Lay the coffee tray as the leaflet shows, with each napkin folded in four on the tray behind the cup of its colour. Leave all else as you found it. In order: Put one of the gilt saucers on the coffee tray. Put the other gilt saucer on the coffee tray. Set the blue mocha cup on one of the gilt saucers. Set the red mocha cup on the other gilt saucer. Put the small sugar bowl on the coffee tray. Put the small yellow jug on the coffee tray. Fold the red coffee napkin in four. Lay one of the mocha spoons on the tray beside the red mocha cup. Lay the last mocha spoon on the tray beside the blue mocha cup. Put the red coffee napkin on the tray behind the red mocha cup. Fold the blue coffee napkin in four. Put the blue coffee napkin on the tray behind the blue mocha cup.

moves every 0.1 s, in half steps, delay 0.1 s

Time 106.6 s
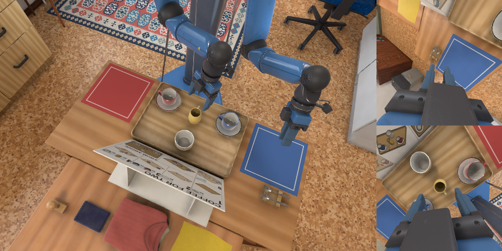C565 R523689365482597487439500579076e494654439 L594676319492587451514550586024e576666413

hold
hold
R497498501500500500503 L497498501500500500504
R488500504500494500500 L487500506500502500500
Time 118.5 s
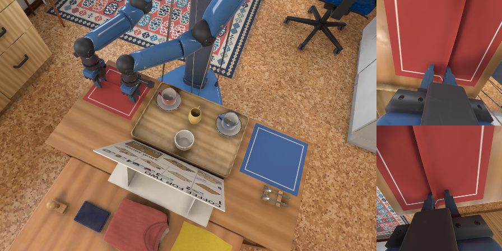C565 R413731410500600500459500409027e461669473 L454730391500600500541500591023e527659422

hold
R502506501 L502508501
hold
R500506500
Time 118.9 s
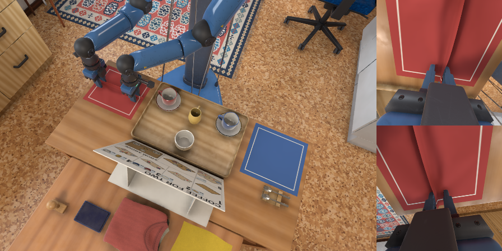C565 R413731410500600500459500409022e461669473 L454730391500600500541500591023e527659422

R500506500500500500495 L502506501500498500495
hold
hold
L502508501
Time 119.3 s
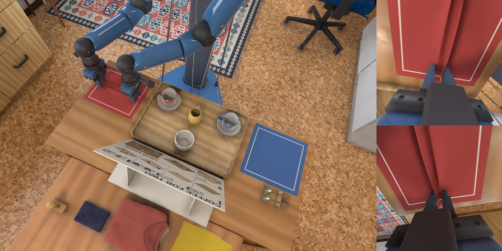C565 R413731410499600500459500409018e461669473 L454730392500600500540500591020e527659422

hold
hold
R500508500500500500496 L501506498501500498496
hold
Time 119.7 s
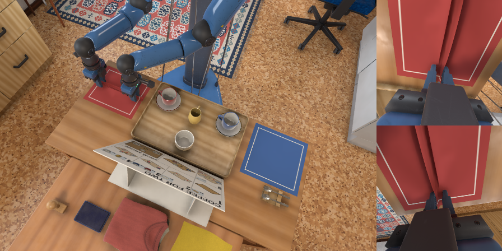C565 R413731410499600500459499409018e461669473 L455730392500600500540500591014e527659422

R500506500501500498495
L502508501
hold
hold
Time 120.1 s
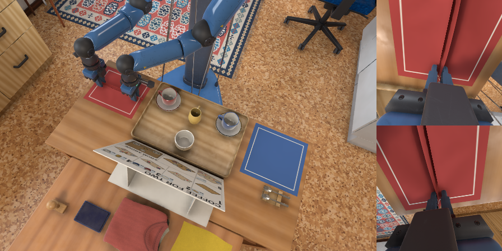C565 R413731410500600500459500409013e461669473 L454730391500600500540500591014e527659422

R501508503500500500496 L502506501500500500496
hold
R499506502 L500508500500500500496
L501508498500500500497
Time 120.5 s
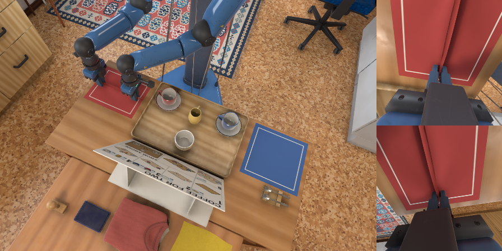C565 R413731410500600499459499409009e461669473 L454730391500600500540500591010e527659422

hold
L502506501501500498505
R500508500
hold
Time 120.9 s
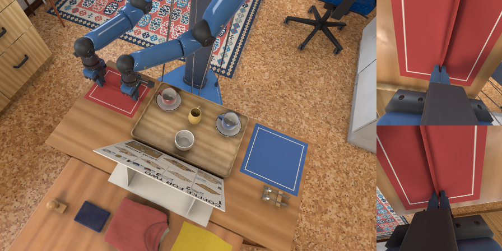C565 R413731410500600500459499409009e461669473 L454730391500600500540500591009e527659422

R499506502
L502508501
R500506500500500500497 L502508501500500500497
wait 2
R499506502500500500505
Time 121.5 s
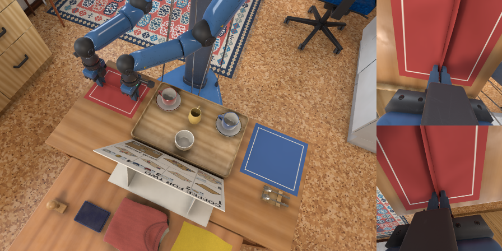C565 R413731410500600499459499409009e461669473 L454730392500600500540500591003e527659422

L503506499501500498504
R500508500
R500508500503500499495 L502508501500500500495
R501506503
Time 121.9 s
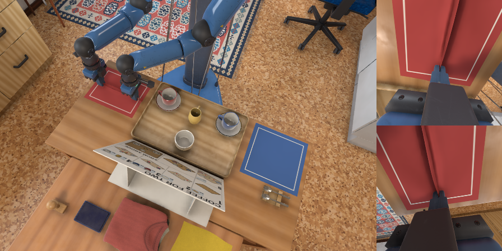C565 R413731410500600499459499409004e461669473 L454730391500600500540500591004e527659422

hold
hold
L502506501
R500508500
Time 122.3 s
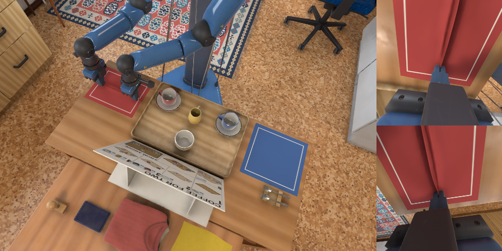C565 R413731410500600500459500409002e461669473 L454730391500600500540500591002e527659422

hold
R500506500
L502508501
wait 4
R500502500 L502502501
R500494500 L503496499
R502484501 L503488499
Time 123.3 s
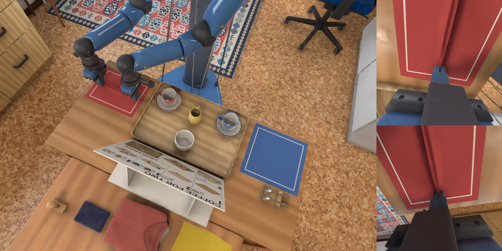C565 R413730410500600500459500409002e461669473 L455730391500600500540500591002e527659422

R501476503 L500476500
R501468503 L501468503
R500464500 L501462503501502498500
R500462500500502500500 L502462501
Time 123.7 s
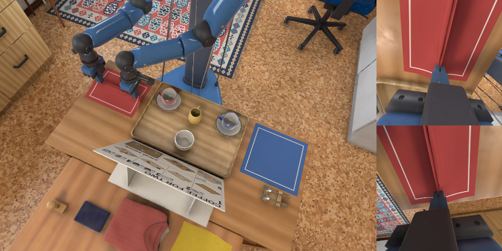C565 R413724410500600500459500409002e461669473 L455724392501600500541500591002e528660423

R500460500 L500462500
R500460500 L500462500
R499460497 L501460498500500500500
R499462497497500501500 L501460498497500501500
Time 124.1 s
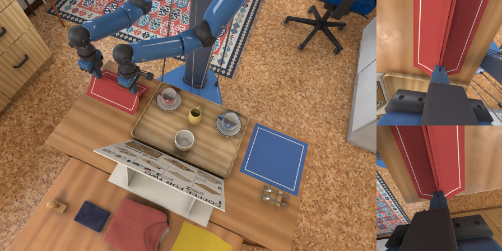C565 R413715410500600500459500409002e461669473 L455715391501600500541499591002e528660422

R499462497 L499460496
R498462495496500501500 L498462495497500501500
R495462490495500502500 L495464490495500502500
R492468482494500504500 L492468482493500502500
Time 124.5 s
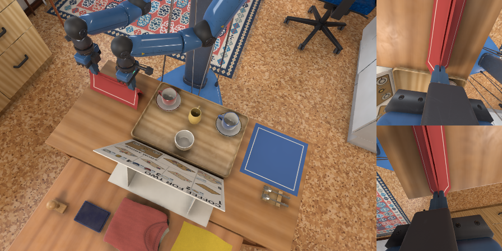C565 R413706408498600497459496409002e460669472 L454706390499600497541503591002e528659422

R489474473492500504500 L490474473492500504500
R487484466490500503500 L484482467490500503500
R484492462490500505500 L484492462490500503500
R484496462490500505500 L484496462490500505500
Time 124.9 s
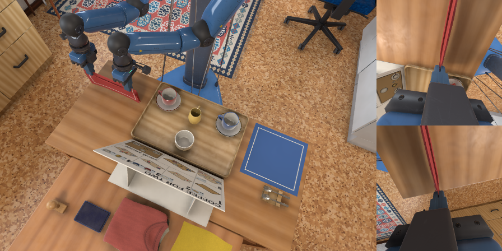C565 R410702401495599490459489410002e458668468 L451702383497600491541509591002e525658420

R484496462490500503500 L482496462490500505500
R483496464490500503500 L484496462490500505500
R483498464490500505500 L484498462490500503500
R485496465492500506500 L485496465492500504500
